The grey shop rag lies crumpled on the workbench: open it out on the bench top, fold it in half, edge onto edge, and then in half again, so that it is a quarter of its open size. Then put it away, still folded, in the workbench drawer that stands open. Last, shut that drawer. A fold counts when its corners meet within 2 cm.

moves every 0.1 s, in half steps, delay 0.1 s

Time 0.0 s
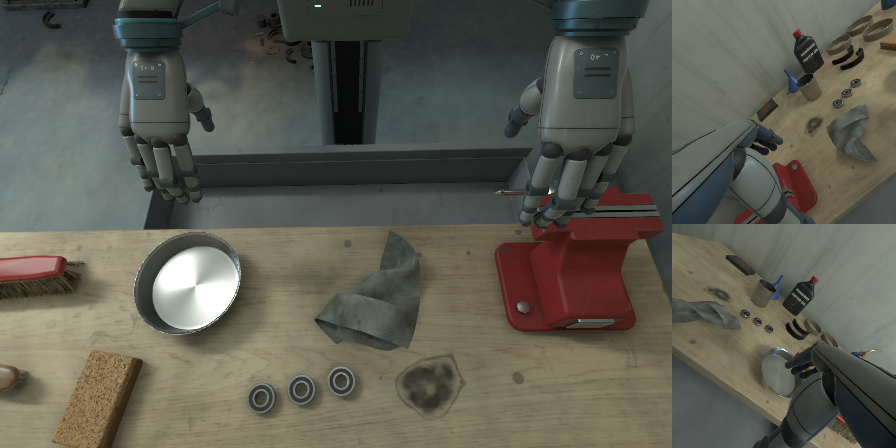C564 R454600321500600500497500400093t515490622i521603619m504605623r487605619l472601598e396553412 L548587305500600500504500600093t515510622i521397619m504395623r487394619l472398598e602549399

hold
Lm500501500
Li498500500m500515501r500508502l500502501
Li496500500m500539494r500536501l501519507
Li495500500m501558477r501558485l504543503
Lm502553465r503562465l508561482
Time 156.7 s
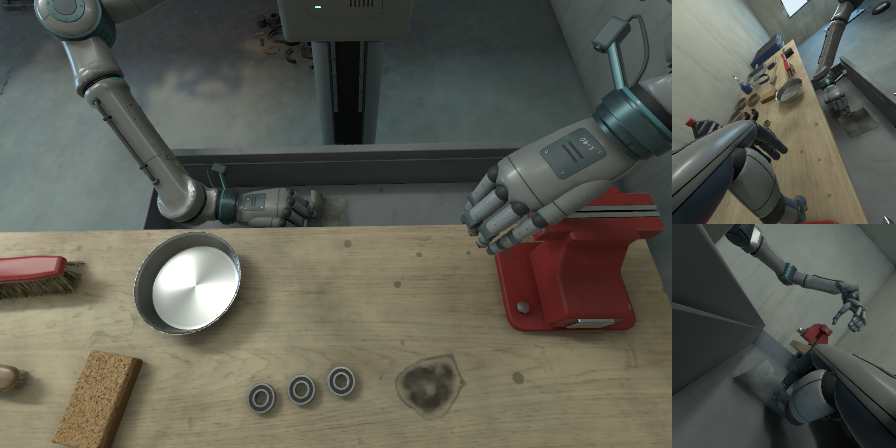C564 R481664331560580498580439497000t519547620i516561622m507533571r492529564l483531556e393599391 L545599299500600500594500534060t515490622i521415623m504415623r487415619l472413605e602573380

R478516499501500506500
R484514500501500504500t503534476
hold
R498502500
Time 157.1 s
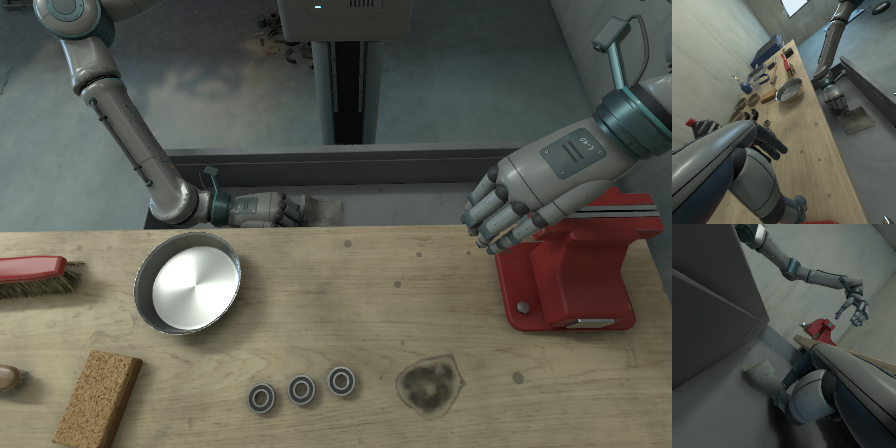C564 R477668331557582498582443497000t519547620i516561622m507533571r492529564l483531556e392599391 L545599299500600500594500534060t515490622i521415623m504415623r487415619l472413605e602573380

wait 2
Rt502529482i506471488
Rt501525486i504475491
Rt500522488i504477492m500500501r500500499l500500502
R498498500t498508495i502486496m500500503r500500503l500500506
Rt495488501i497500500m500501508r499502510l500501510
R496496499t495482501i497505500m500502510r499501508l500500508
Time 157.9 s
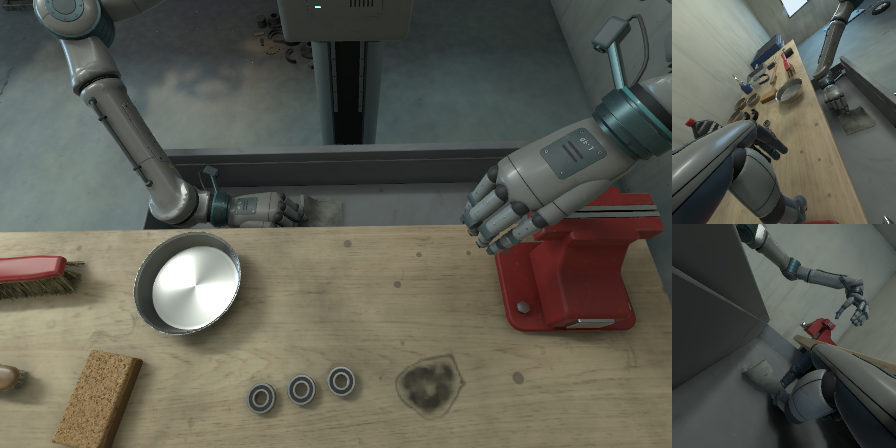C564 R477667331557582498582443497000t520547620i518562622m507533572r492529565l483531558e392599392 L545599299500600500594500534060t515490622i521415623m504415623r487415619l472413605e602573380

R494494499t496476501i499511501
R490494499t498483501i499510501m499503508r500501503l500500502
R484494502500500502500t500491501m500501503r500501503l500501502
R480492501501500508500t500498500m500501503r500501503l500501502
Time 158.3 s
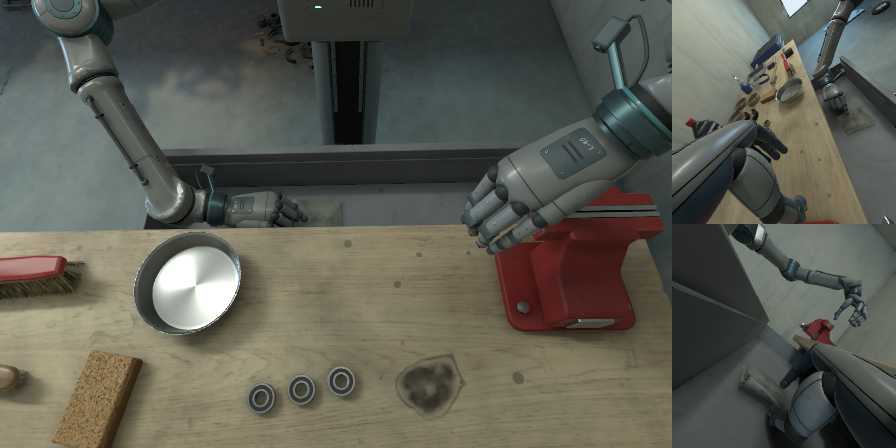C564 R475666331557582498582443497013t515525622i515570623m507535582r491530574l482531565e392598392 L545599299500600500594500534060t515490622i521415623m504415623r487415619l472413605e602573380

R478490499500500514500m500500502r500501503l500501505
R476486499501500518500t500501500
R482468501501500520500m500500502l500501502
R490444499501500522500l500500501
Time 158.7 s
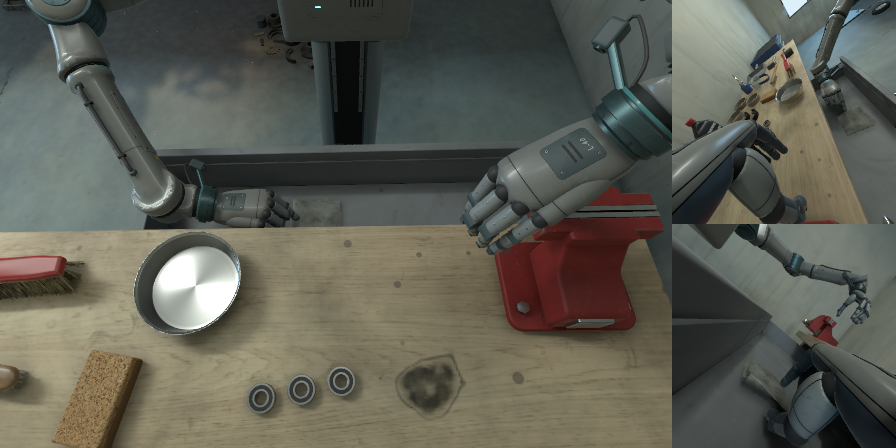C564 R470664331549587498587451497016t515523622i515572623m506536585r491531578l482532569e390594395 L545599299500600500594500534060t515490622i521415623m504415623r487415619l472413605e602573380

R500428500502500526500
R510418501502502528500l500500501
R514424498501504524500
R512442498502504516500
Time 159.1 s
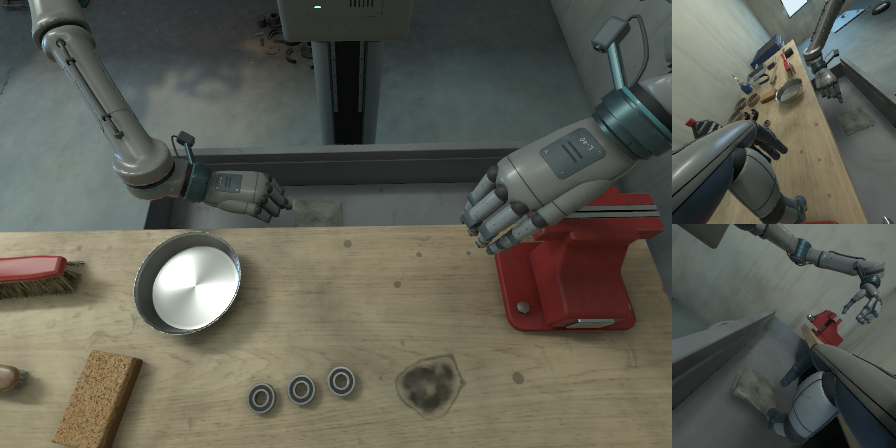C564 R469650331532595498594467496016t515523622i515572623m507536586r491532579l482532570e390582397 L545599299500600500594500534060t515490622i521415623m504415623r487415619l472413605e602573380

R508464499501502510500
hold
R500498500
R500500500500500500500
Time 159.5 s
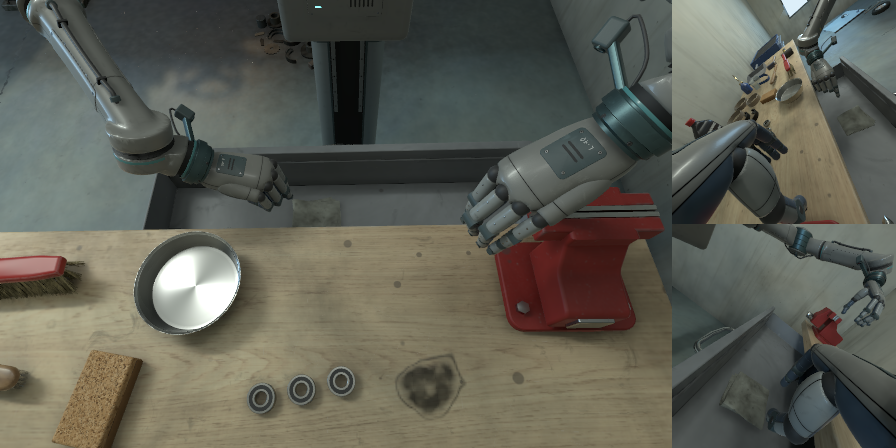C564 R471641331524597498597476493016t515523622i515572623m507536586r491532579l482532570e391575398 L545599300500600500594500534060t515490622i521415623m504415623r487415619l472413605e602573380

hold
Lt500501500i500499500
Lt500505500i499494499m500510498r500505500l500501500
Lt500512501i497488498m500528489r501523495l502514502
Lt500517500i495484496m501540476r502542480l505533496
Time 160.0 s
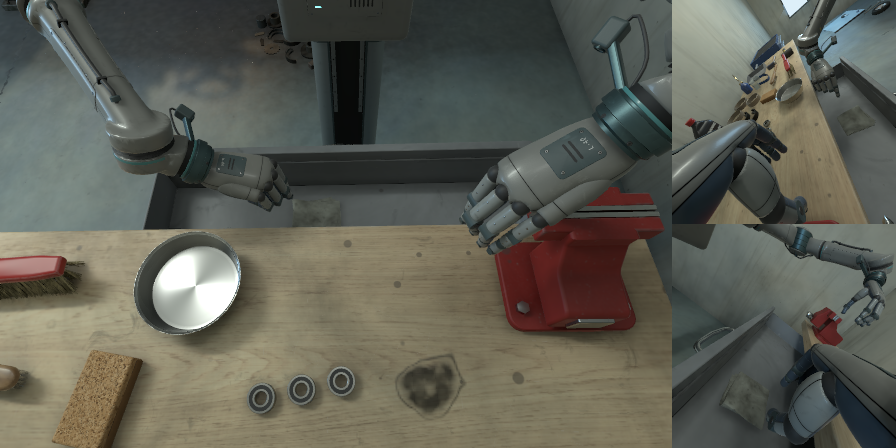C564 R471641331524597498597476493016t515523622i515572623m507536586r491532579l482532570e391575398 L545599299500600500594500534061t515492622i520412623m504420622r487417619l472414605e602573380

Lt500516499i496487496m502537469r503546465l507546479
Lt500510499m502520480r503531469l507540469
Lm501507491l504521473
Lm500504493l503508485
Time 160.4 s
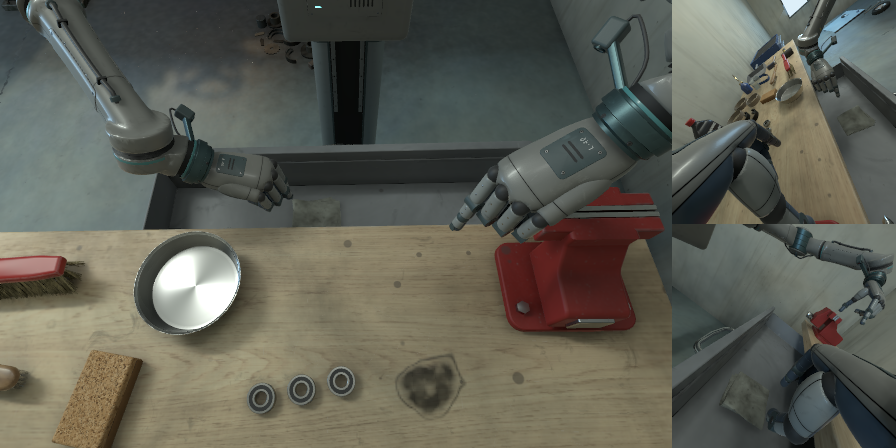C564 R471641331524597498597476493016t515523622i515572623m507536586r491532579l482532570e391575398 L545599299500600500594500534066t515509622i516397619m506460593r490466587l479463584e602573380

Lr500501497l501502493
R500502502500500502500t500495500i500505500 L493504509500502500500r500502494l502502494
R503504504501500508500 L481510525500504498500
R503504506502500512500 L470518545501508496500
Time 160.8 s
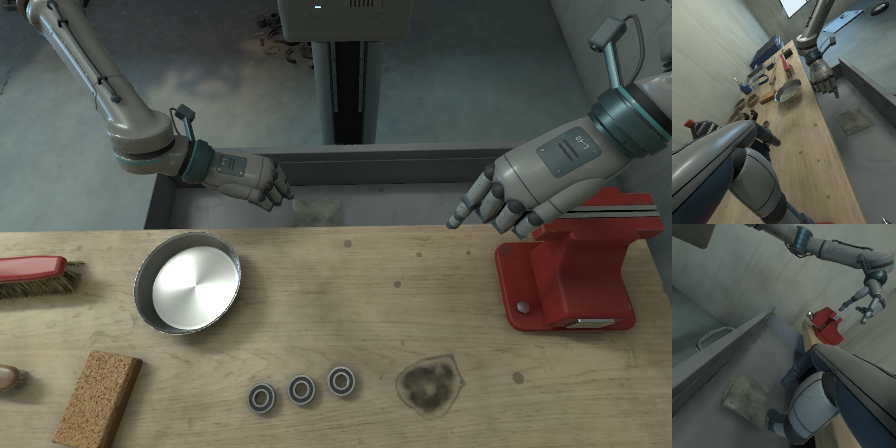C564 R471642331523597499597477493019t515521622i515574623m507536586r491532579l482532570e391575398 L544599301500600500594500533065t515510622i516397619m506464587r491468581l481467572e603573380

R503504510500500516500 L458524560501512496500
R503506510501500520500 L451528567501514496500
R505506509501500520500 L449530570501514496500
R506508511501500518500 L451534565501514496500
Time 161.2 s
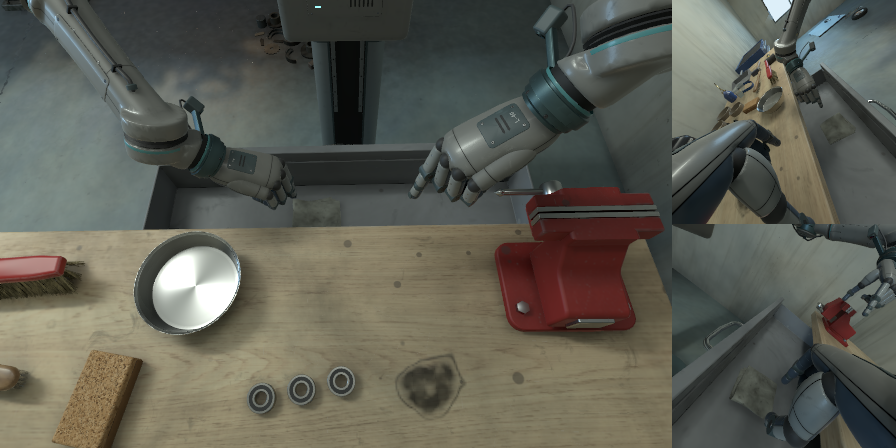C564 R471643333510599499599490493023t515518622i515577623m507536586r491532579l482532570e394570397 L534605314504600501597496524065t515510622i516397619m506464587r491469579l482468570e606574384

R506510511502500518500 L450544564501512494500e506508503
R506512511502500516500 L451554557501512494500e504514497
R504514512500500514500 L454564549501510496500e499516492
R504516512500500512500 L457570542501508496500
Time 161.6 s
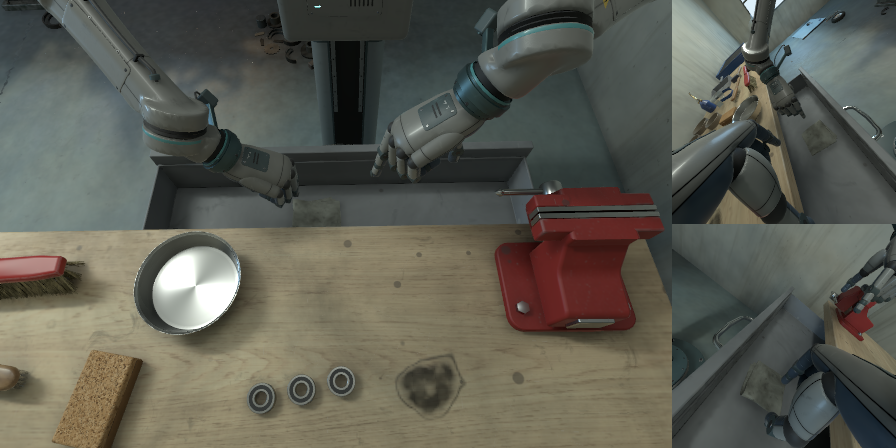C564 R472645335498600501600502493023t515518622i515577623m507536586r491532579l482532570e398564395 L524615328509600500598491515065t515510622i516397619m506464587r491469579l482468570e608575385

R504516514501500510500 L459572540501508496500
R506516513501500510500 L459572540501508496500
R506516513499500510500 L459572540501508496500
R504518514499500510500 L461572538501508496500e485518478
